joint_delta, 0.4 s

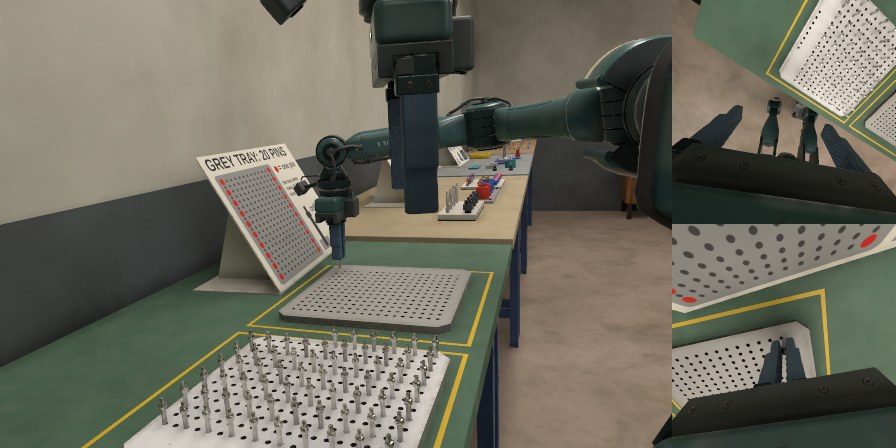R joints 83 67 -88 66 -91 84 -163, 486 -534 49, 0 0 -100, -32 -95 0, 7. L joints 112 37 -84 106 -68 103 -108, 397 126 268, 0 0 -100, 0 -100 0, 110. Torso joints 380. Base. Camera 436 520 319, 5 -98 -19, -100 -4 -7

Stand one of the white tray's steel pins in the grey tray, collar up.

R497496499498500497503493
